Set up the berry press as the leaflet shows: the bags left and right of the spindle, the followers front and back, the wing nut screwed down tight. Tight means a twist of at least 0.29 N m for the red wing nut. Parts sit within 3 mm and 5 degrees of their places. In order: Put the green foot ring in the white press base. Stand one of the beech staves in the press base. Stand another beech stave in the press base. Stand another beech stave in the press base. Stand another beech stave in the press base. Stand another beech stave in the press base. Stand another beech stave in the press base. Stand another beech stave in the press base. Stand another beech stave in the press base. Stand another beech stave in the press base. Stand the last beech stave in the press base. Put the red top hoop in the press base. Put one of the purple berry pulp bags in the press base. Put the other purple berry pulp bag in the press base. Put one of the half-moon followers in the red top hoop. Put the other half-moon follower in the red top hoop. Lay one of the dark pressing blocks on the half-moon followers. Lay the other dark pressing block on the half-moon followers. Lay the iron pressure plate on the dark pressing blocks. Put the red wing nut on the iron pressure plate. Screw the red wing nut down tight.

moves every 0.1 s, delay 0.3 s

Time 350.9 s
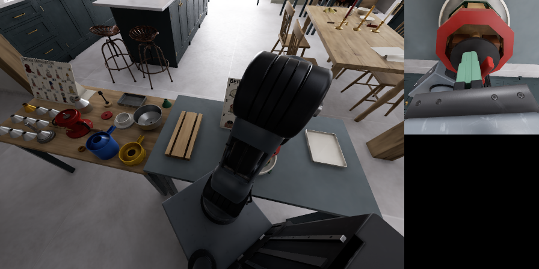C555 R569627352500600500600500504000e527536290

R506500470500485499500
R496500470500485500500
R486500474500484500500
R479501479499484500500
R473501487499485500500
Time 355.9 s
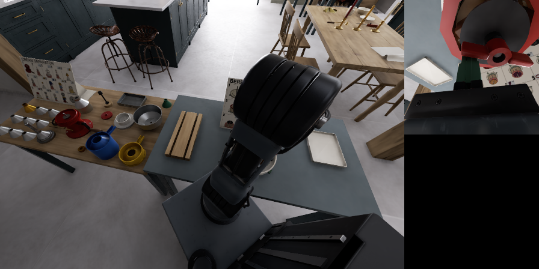C555 R577630337500600501413499549000e527536286

R471500503500485500500
R472500512499485500500
R478500521500485500500
R486500527500485501500
R496500530500485501500
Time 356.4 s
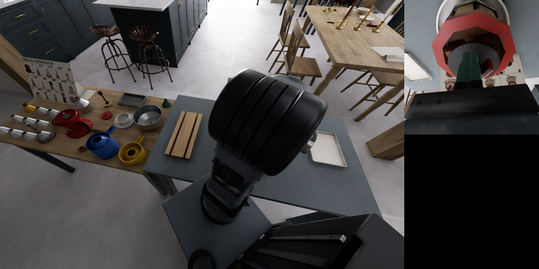C555 R563630333500600500402500522000e518535277

R505501530500485500500
R514500526501485500500
R522500520501485500500
R527500511500485500500
R530500504500485500500
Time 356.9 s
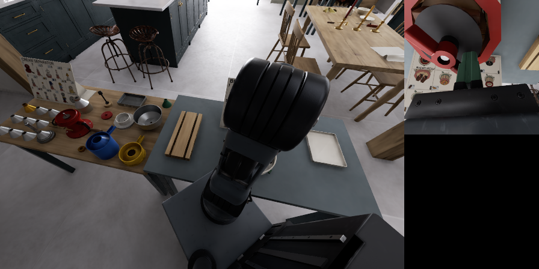C555 R560630348500600500400500493000e523535285

R529500494501484500500
R525500484501484500500
R518500476500485499500
R512501472500485499500
R504501476500485500500
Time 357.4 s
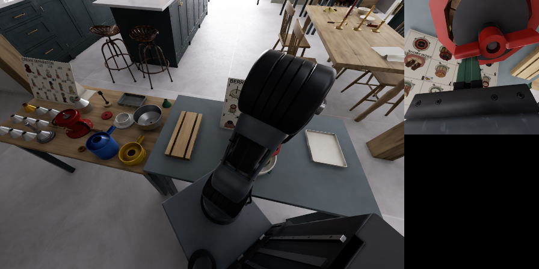C555 R574630350499600501407500464000e529537292

R498499483499486500500
R498494491499491499500
R499488497
R499486501500500500500
R496488503500500501540
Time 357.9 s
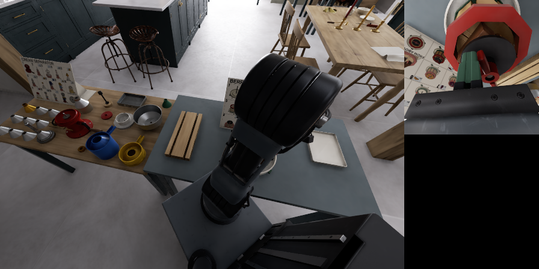C555 R578630338500600500420500440000e527536287

R491493504500500500540
R485497504500500500540
R482499506500500500540
R483500507500501500540
R487500505500500500540
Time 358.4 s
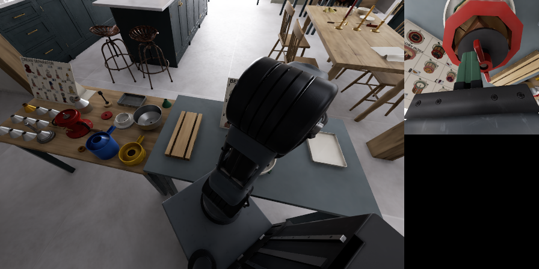C555 R575624339500600500421500439000e524535284

R492500503500500500534
hold
hold
hold
hold
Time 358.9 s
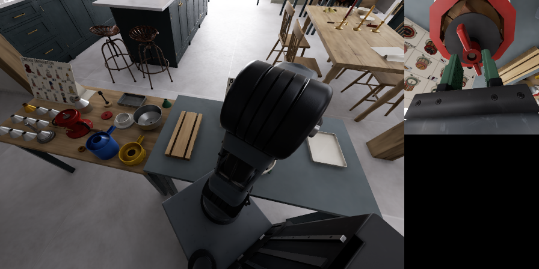C555 R568624342501600500420501440038e522535282

R500500500500497501500
R500501500500494501500
R500502500500492500500
R500504500500490500500
R500509500500492500500
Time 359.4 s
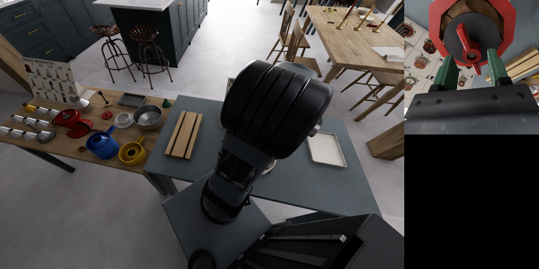C555 R568624342500600500422500437050e522535282

R500513500500496500500
R499513500
R499510500
R500506501
R500504501
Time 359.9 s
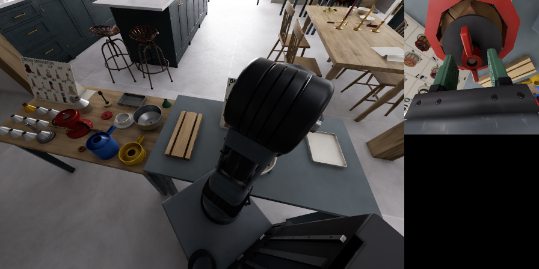C555 R568629342500600500431500428050e523535284

R500502500
hold
R500500500500500500460
R500500500500500500460
R500500500500500500460
hold
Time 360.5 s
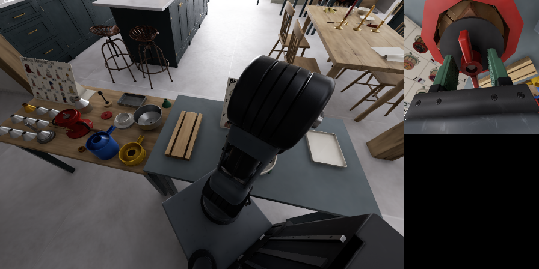C555 R568632342500600500431500428050e524535285

hold
R500500500500500500460
hold
hold
hold
hold
